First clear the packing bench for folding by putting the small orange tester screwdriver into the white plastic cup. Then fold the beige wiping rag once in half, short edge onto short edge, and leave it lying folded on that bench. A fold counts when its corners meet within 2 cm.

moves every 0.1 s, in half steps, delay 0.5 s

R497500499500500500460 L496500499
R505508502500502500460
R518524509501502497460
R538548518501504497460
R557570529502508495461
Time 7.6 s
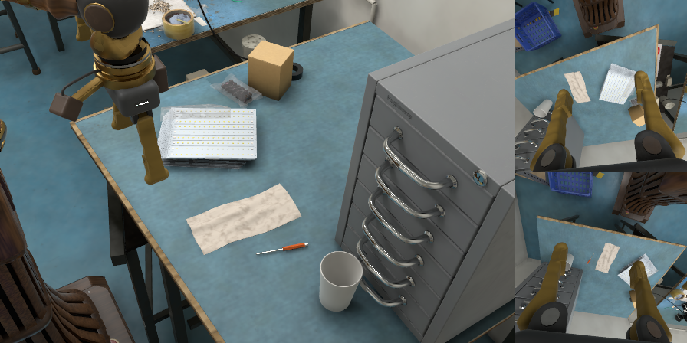C546 R463626386499600500450500586100e386570401 L433637455500600500449500586100e380597506

R570584537502510495500
R577590539502510493500
R580592540502510493500e610544536
R578594541504510492500e610552536
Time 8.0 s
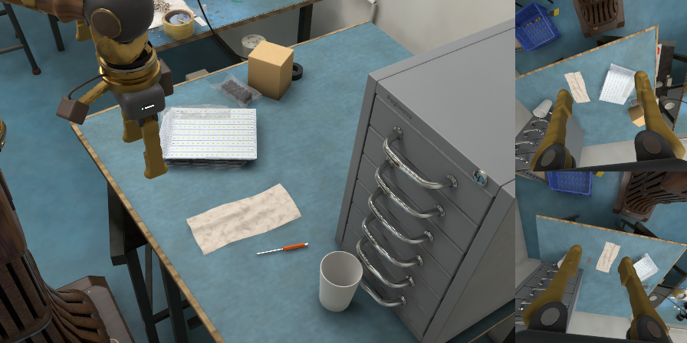C546 R466630388500600500451500587042e389571402 L433637455500600500449500586100e380597506

R578594541503510490500
R578594541503510490500
R580594540503510490500
R580594540504510492500
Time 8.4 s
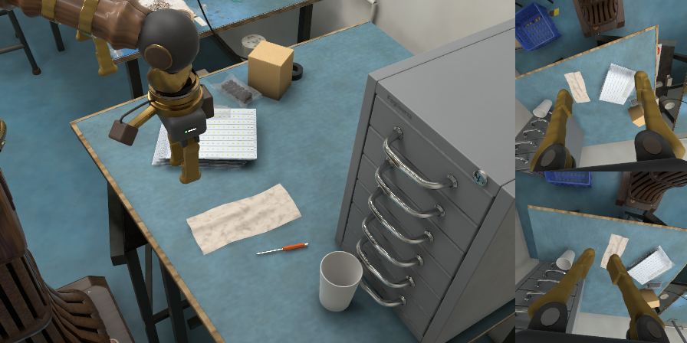C546 R480646395502600501456500590022e402575405 L434637455500600500449500586100e380597506

R580594540504512492500
R578594541504512492500
R578594541503510490500
R577594539503510490500e594612520
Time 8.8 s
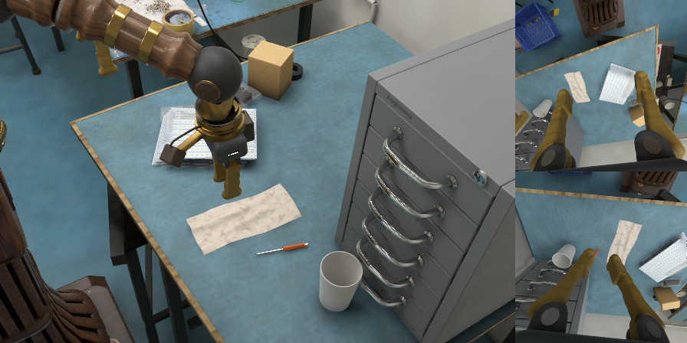C546 R495663402506600502462500592022e417582409 L433637455500600500449500586100e379597506

R575596537504510492500
R572598536504510492500
R559606530504510492500
R543612521502508493500
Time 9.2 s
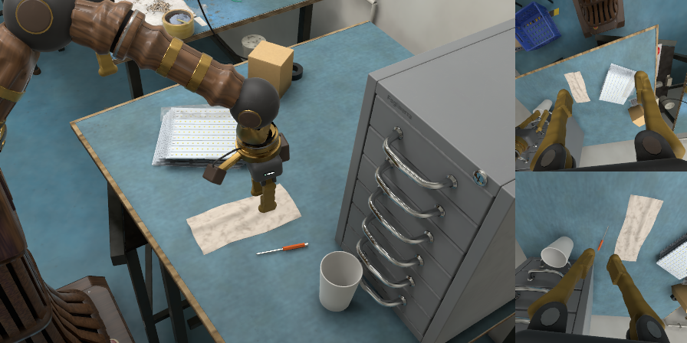C546 R510680409510599503468500595022e431594412 L434637455500600500449500586100e379597506

R525606510502506493500
R512586504502504495500
R503556501502504495500
R497526499
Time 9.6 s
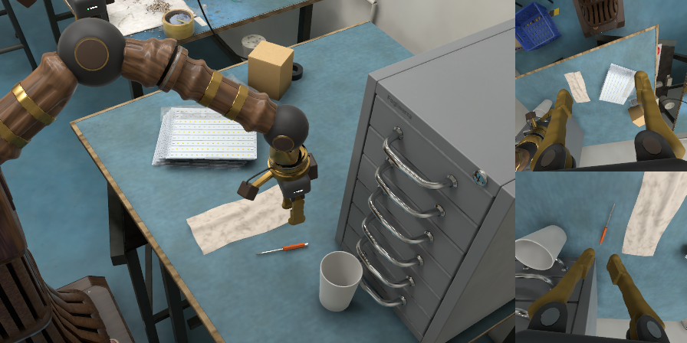C546 R523699416513599504474500597022e444611413 L434637455500600500449500586100e379597506

R497506499
hold
hold
hold
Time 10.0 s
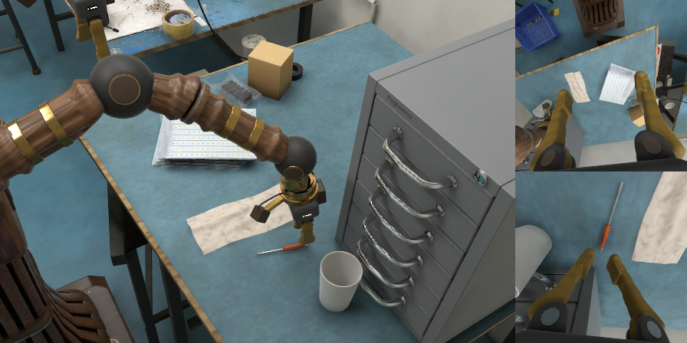C546 R527715417516599504478500598022e449622413 L434637455500600500449500586100e379597506

hold
hold
R495496498
hold
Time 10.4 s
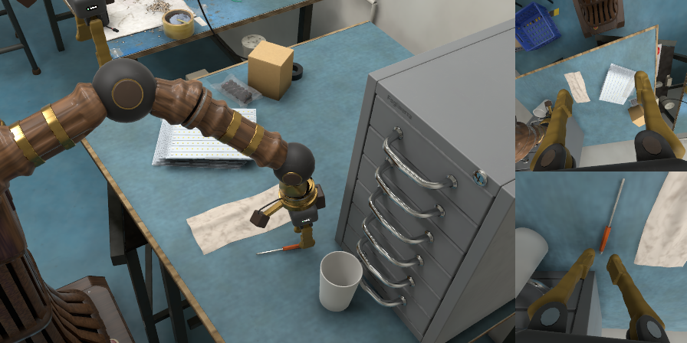C546 R527716417517599504478500598022e449623413 L434637455500600500449500586100e379597506

hold
R495496498
hold
hold
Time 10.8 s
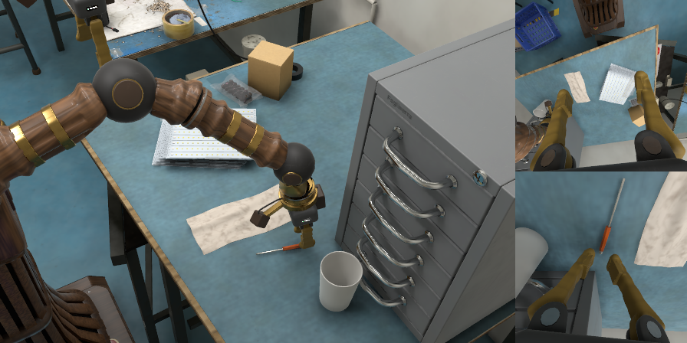C546 R527716417517599504478500598022e449623413 L434637455500600500449500586100e380597506

R499514498500498500500
R506528500
R506534498
R502528499
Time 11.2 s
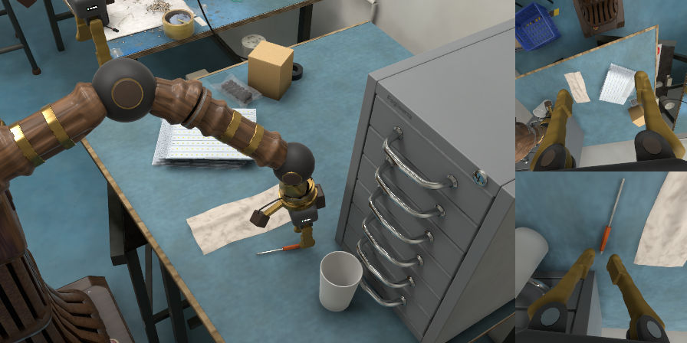C546 R527716417517599504478500598022e449622413 L434637455500600500449500586100e380597506

R496520499
R495516498
R495510498
hold
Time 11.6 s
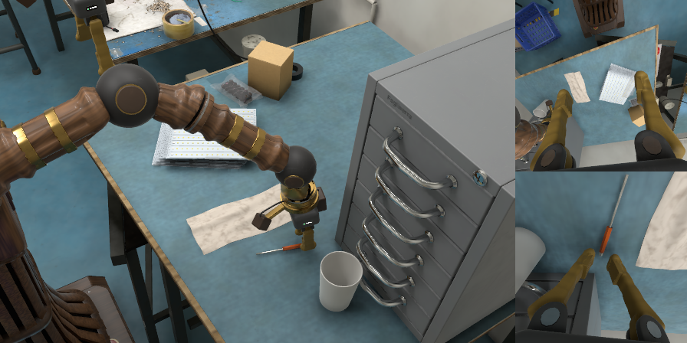C546 R529720418516599504477500597022e451626413 L434637455500600500449500586100e379597506

hold
R494506496500500500490
R494506496500500500490
R496506495500500500490
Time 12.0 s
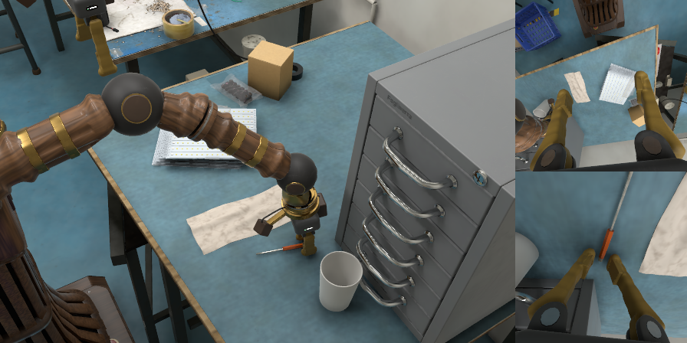C546 R529723418517599504477500597022e452629412 L433637455500600500449500586100e379597506

R496504495502500499494
hold
hold
hold
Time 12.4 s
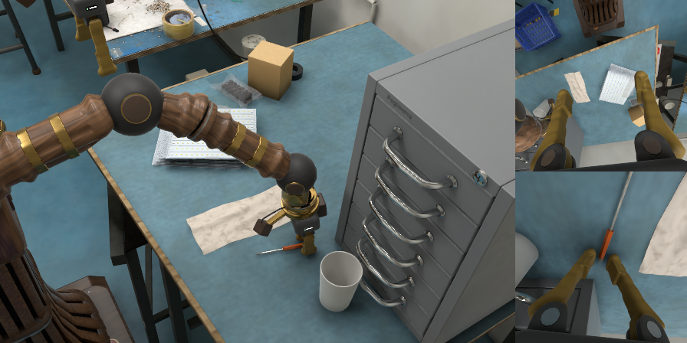C546 R529723418517599504477500597013e452629412 L433637455500600500449500586100e380597506

hold
R494478494501500496500e502520506
R488450491501500491500e491490512
R488420489505500479500
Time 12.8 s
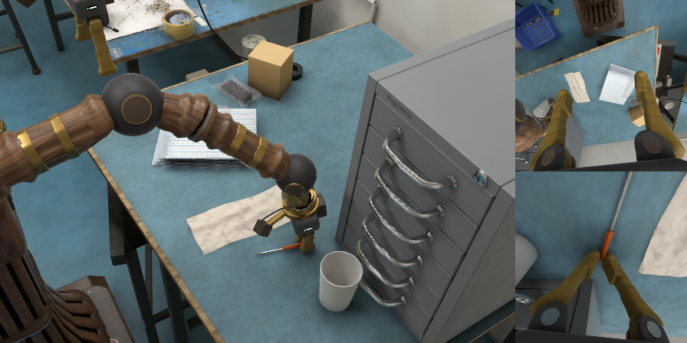C546 R529724418517599504477500597007e452629412 L433637455500600500449500586100e380597506

R486406484508502468500
R486404477510502461500
R485404476509502459500
R484406474509502459500
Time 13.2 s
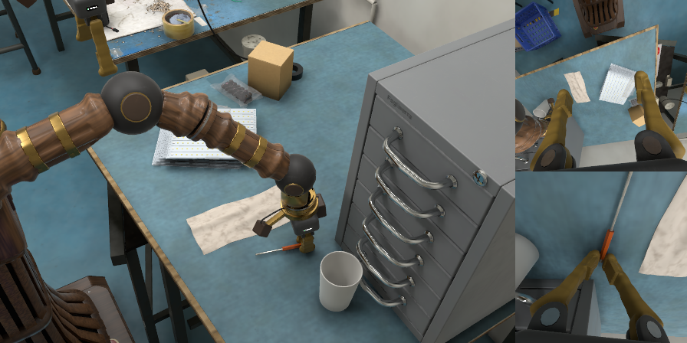C546 R529721417519598504477500597007e450625413 L434637455500600500449500586100e380597506

R486408471508502461500
R493418467508502461500
R502428463508502461500
R510438461509502459500
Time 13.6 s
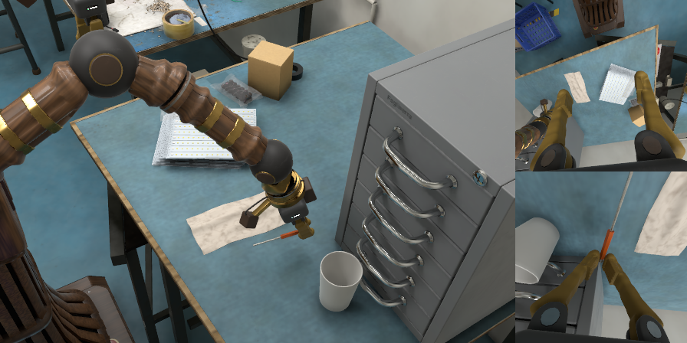C546 R527704415540591509478500597007e442605409 L434637455500600500449500586100e380597506

R518444460509502459500
R523452458509502459500e536546373
R530456458509502459500
R534462456511502458500
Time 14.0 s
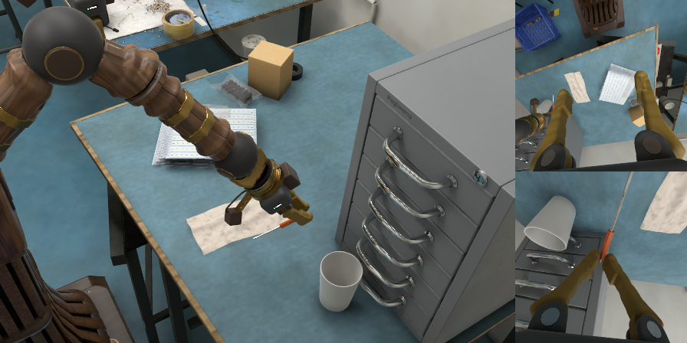C546 R525689410561578513479501598007e438589387 L433637455500600500449500586100e380597506

R537466453511502458500
R539470453511502458500
R539470453509502459500
R539472453509502459500
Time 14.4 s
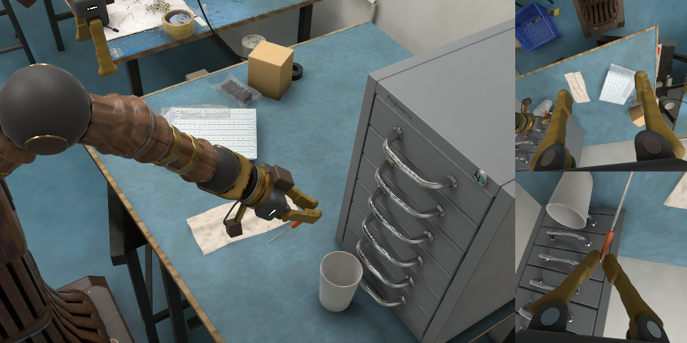C546 R530680404579560516480501598007e441593359 L434637455500600500449500586100e380597506

R537472453509502459500
R527478461508502468500
R519482468504502475500
R507486483502500487500
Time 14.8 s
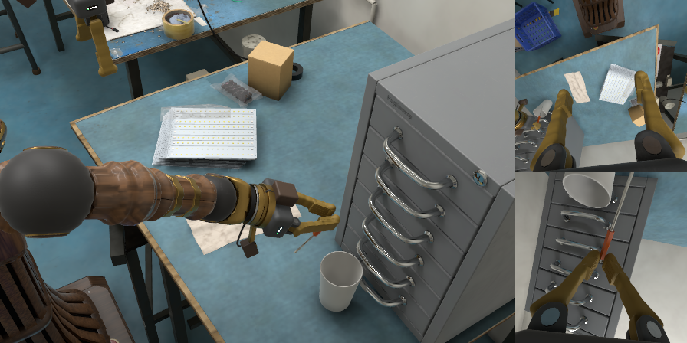C546 R537675396591537518481500598007e444605342 L434637455500600500449500586100e379597506

R501492491
R498496494501500497500
hold
hold
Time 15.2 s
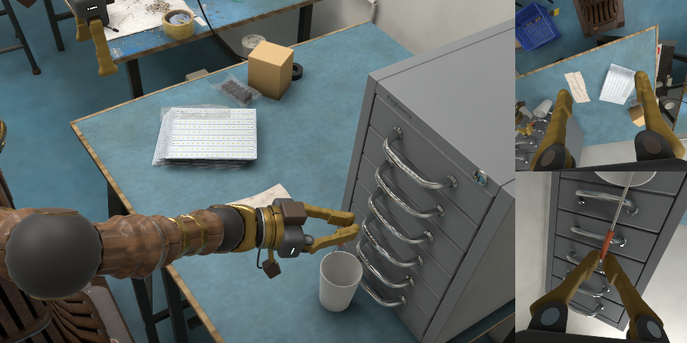C546 R543671389597517518482500598007e445615334 L434637455500600500449500586100e379597506

R496522495
R499550496
R499578496
R499586496
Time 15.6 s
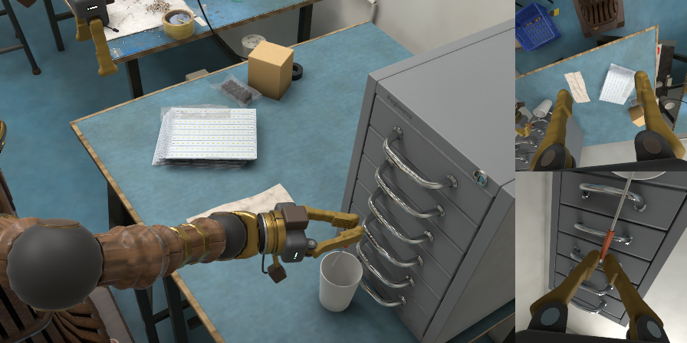C546 R543671389597514518482500598007e445616333 L434637455500600500449500586100e379597506

R497584497e544558548
R494574496
R494558496
R492542496
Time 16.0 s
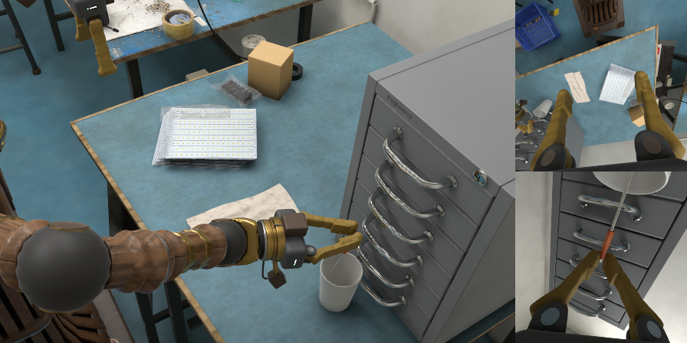C546 R544679388597514518482500598007e448620335 L434637455500600500449500586100e379597506

R492522496
hold
hold
hold
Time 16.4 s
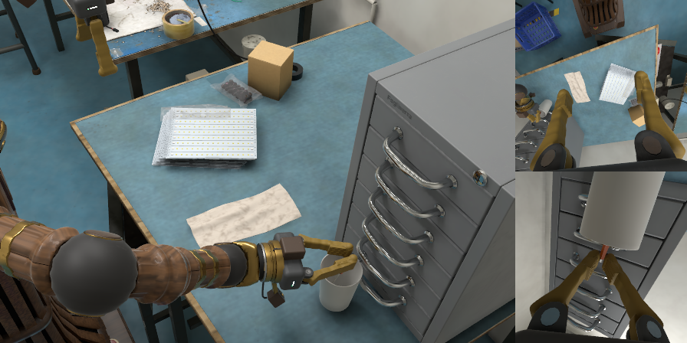C546 R544693388597514518482500598007e453629339 L434637455500600500449500586100e379597506

hold
hold
R496496495
hold
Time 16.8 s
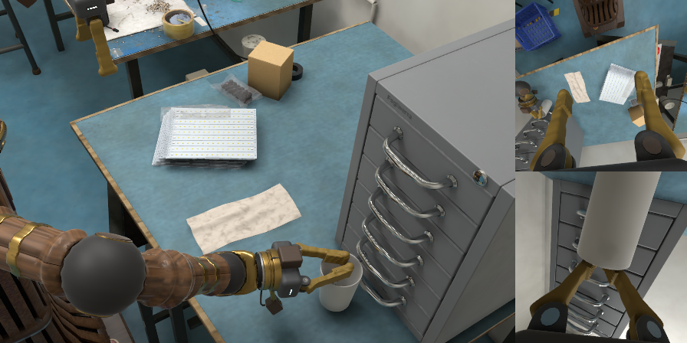C546 R543696388597514518482499598007e454630340 L434637455500600500449500586100e379597506

hold
hold
R499496496500500500507
hold
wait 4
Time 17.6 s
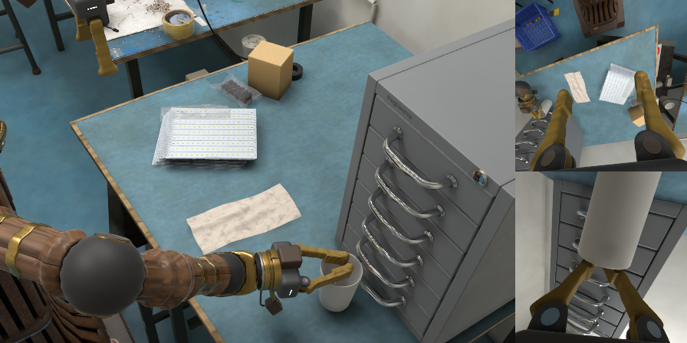C546 R543696388597514518482500598007e454630339 L434637455500600500449500586100e379597506

R490470495
R481444494501502502500
R470426498503508509500
R460430506508514518500
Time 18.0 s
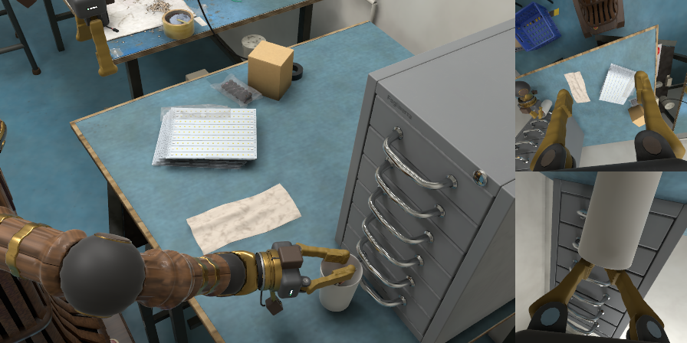C546 R543696388597514518482499598014e454630339 L434637455500600500449500586100e379597506

R456444513511520526500
R455462518514524529500
R452476519516526533500e505452551
R448488522516526533500
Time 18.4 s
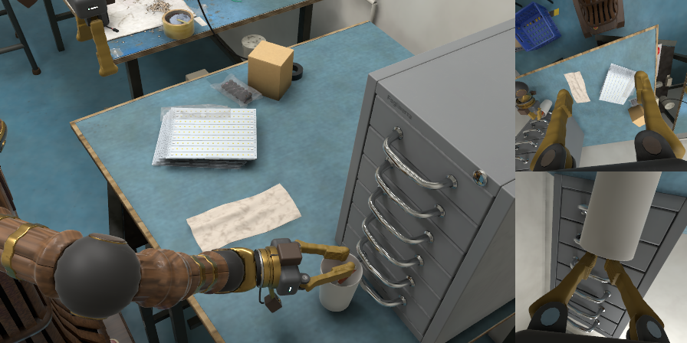C546 R542691388597515517483499598014e451625336 L434637455500600500449500586100e380597506

R445498524516526533500
R442508529516526533500
R438514530514526535500
R435520531514526535500
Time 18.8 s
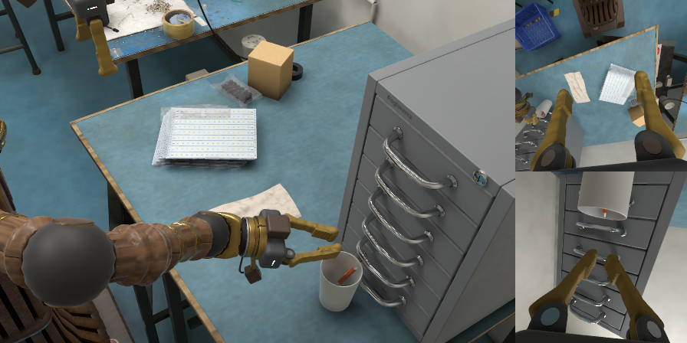C546 R534682391595529508495489599014e447615337 L434637455500600500449500586100e380597506

R433522532516526533500
R433524532516526533500
R433524532516526535500
R433524534516526535500e520504552
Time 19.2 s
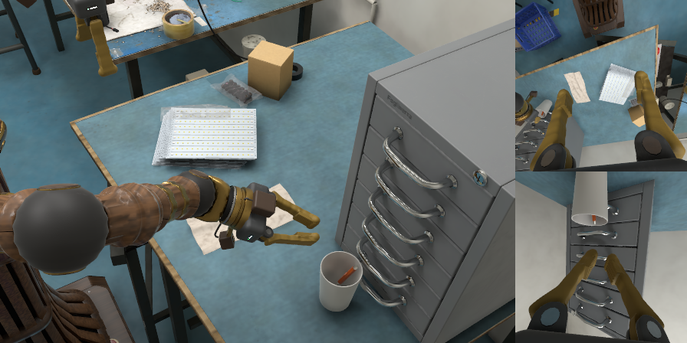C546 R525682396588547497514480597014e446608343 L434637455500600500449500586100e380597506

R433524534516526533500
R433524534516524533500
R433522534516524535500
R432522535516524535500
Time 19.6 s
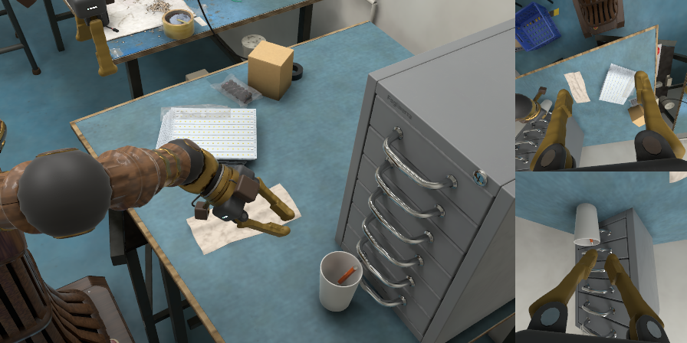C546 R514686402575565489534475591014e447604350 L434637455500600500449500586100e380597506

R433522534516526535500
R433522534516526533500
R432522535516526533500
R432522535516524533500
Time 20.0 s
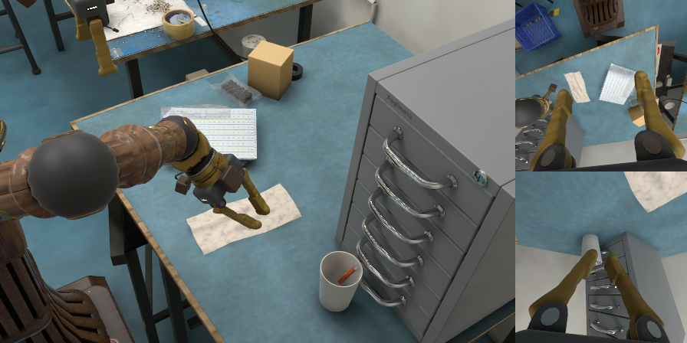C546 R502691409559580486553475581014e448604355 L434637455500600500449500586100e380597506

R435526533518524534500
R441530531518524534500
R452544525518526532500
R464556517515524531500
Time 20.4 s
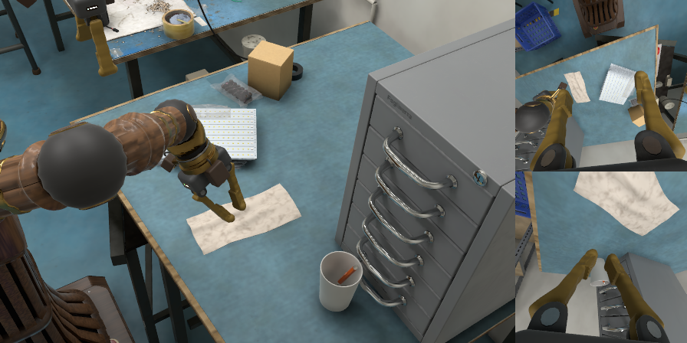C546 R490695416538591487570481569014e450605358 L434637455500600500449500586100e380597506

R477558508514520527500
R488550502512516521500
R495530498507510513500
hold
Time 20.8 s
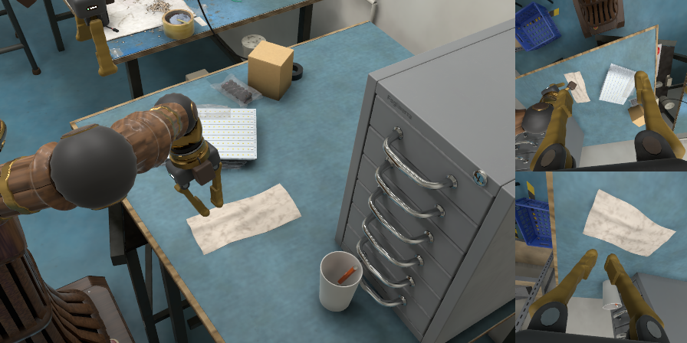C546 R480700422517598493582489556014e453609360 L434637455500600500449500586100e380597506

R497502499
hold
hold
R497498497
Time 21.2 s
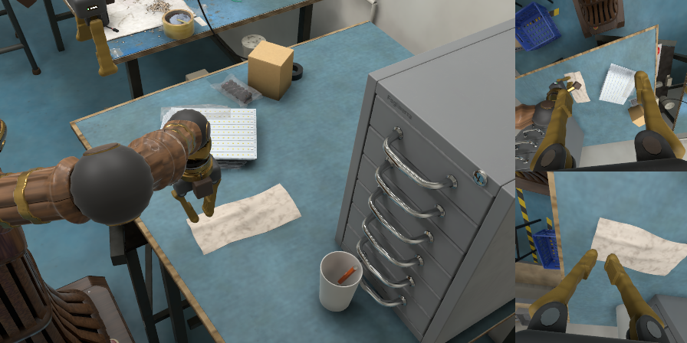C546 R476710424501600499590499545014e456616359 L434637455500600500449500586100e379597506

R497500497
R497516497
R496534499
R496548499
R496550499500498500500
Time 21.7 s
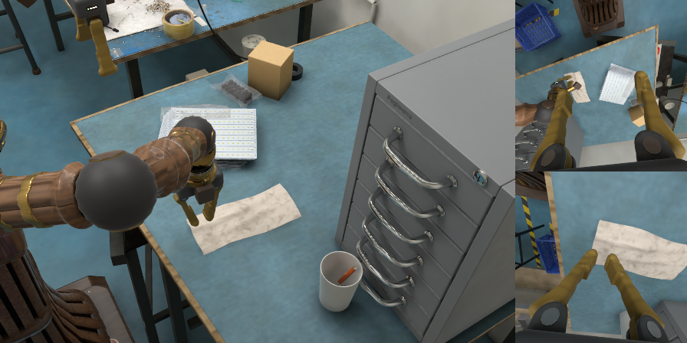C546 R476711424500600500590500544014e456617359 L434637455500600500449500586100e380597506

R497542497
R497530497
R497522497
R497516499
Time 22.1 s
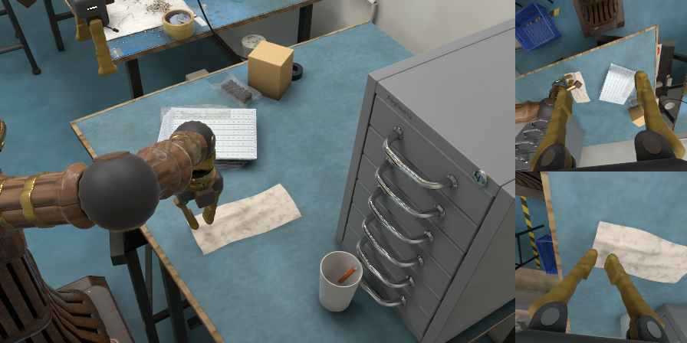C546 R476716425500600500590500544014e457619361 L434637455500600500449500586100e380597506

R497510499
hold
hold
hold
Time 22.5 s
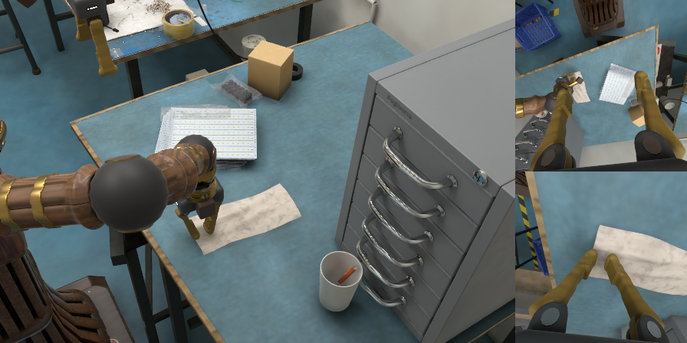C546 R476723424499600500590501544014e459622363 L434637455500600500449500586100e380597506

R497504497500500500493
R497504497500500500493
R497504497500500500494
R497502497499500498495
hold
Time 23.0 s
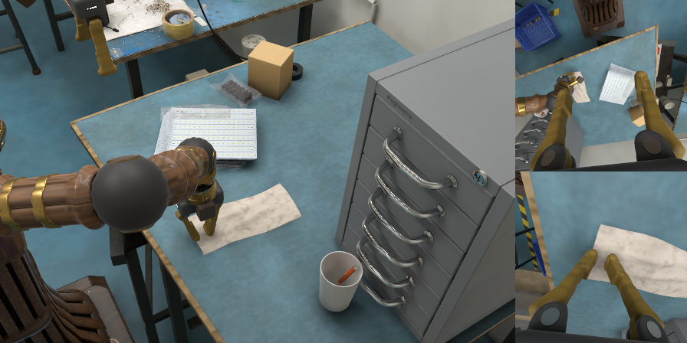C546 R476723424500600500590500544014e459623363 L433637455500600500449500586100e380597506

hold
hold
hold
R497504499
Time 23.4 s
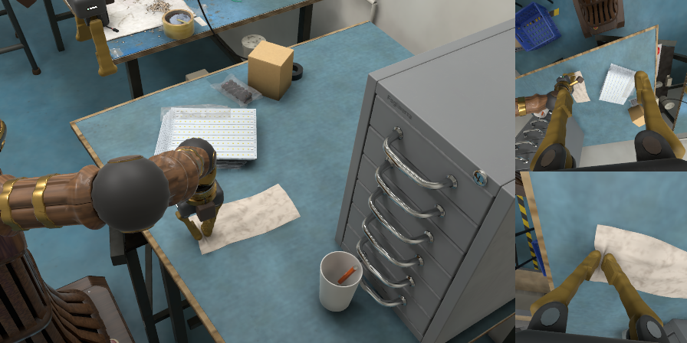C546 R476724424500600500590500544002e459623363 L433637455500600500449500586100e380597506

hold
hold
hold
hold
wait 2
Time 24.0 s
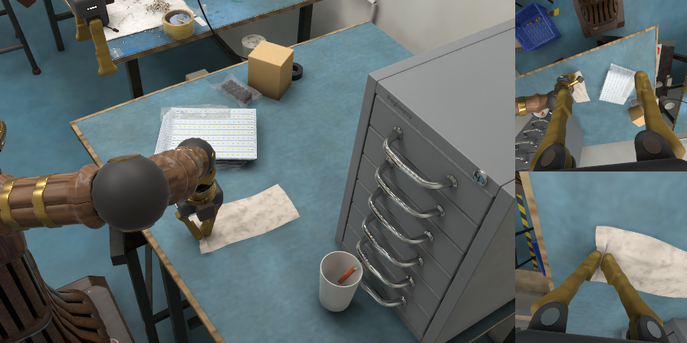C546 R476724425500600500590500545002e459623364 L433637455500600500449500586100e380597506

hold
R510480503502500499500
R523456511503502497500
R541432520502502495500
R550424527502502495500
R564430533504500492500
R575442537505500490500
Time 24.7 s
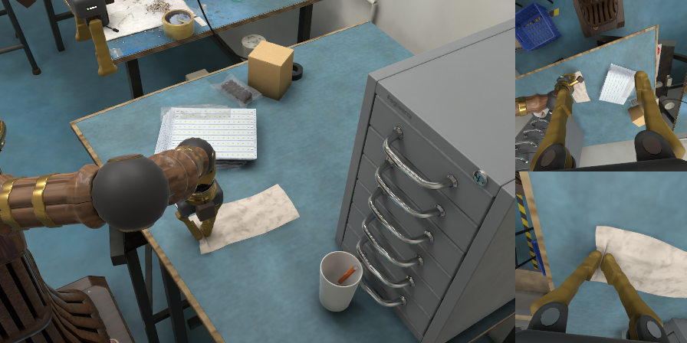C546 R476724425500600500590500545002e459622364 L433637455500600500449500586100e380597506

R582464541505500490500
R585488544505502490500
R584514545505502490500
R578530541505500490500
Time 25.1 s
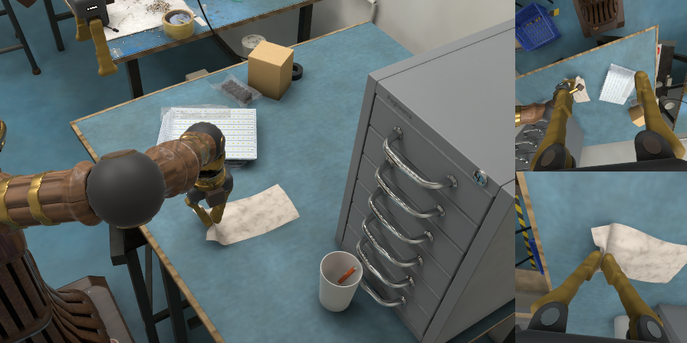C546 R484713429502600502590497544002e458619364 L433637455500600500449500586100e380597506

R565544534
R554550526504500492500
R541552520
R528544513
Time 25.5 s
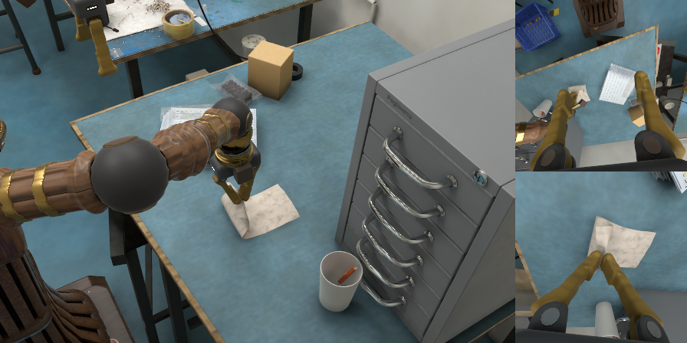C546 R499707436507600504590491543002e460622372 L433637455500600500449500586100e379597506

R513530508
hold
hold
hold
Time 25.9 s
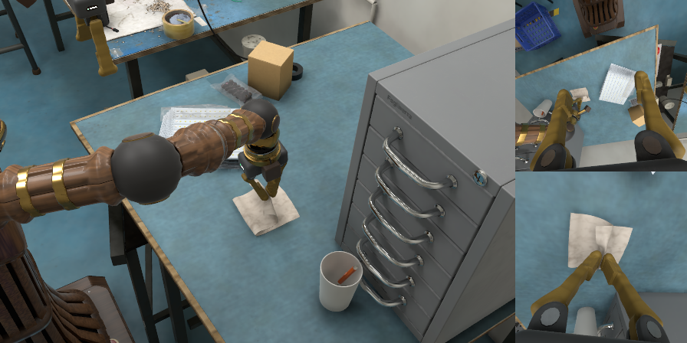C546 R512715443511599506589487543002e462631381 L434637455500600500449500586100e379597506

hold
hold
R497498497
R497498499
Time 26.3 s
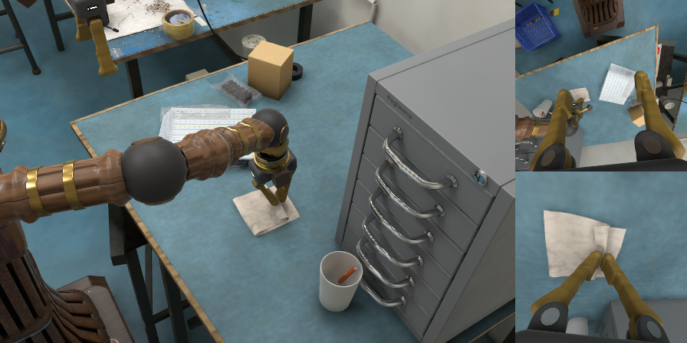C546 R515720445512599507589486543002e462634384 L434637455500600500449500586100e379597506

R497498499
hold
hold
hold
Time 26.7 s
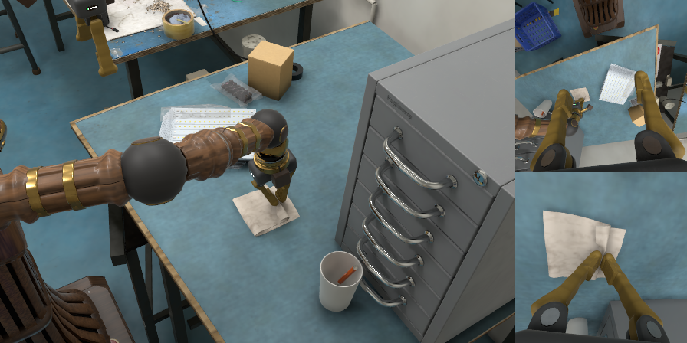C546 R515720444512599507589486543002e462634384 L434637455500600500449500586100e380597506

hold
hold
hold
R494498496500500500540
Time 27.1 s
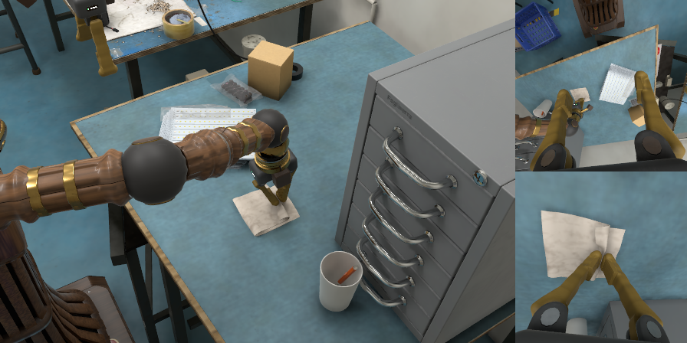C546 R515720445512599507589486543002e462635385 L434637455500600500449500586100e380597506

R495498498500500500540
R497498497500500500540
R497496497500500500531
hold
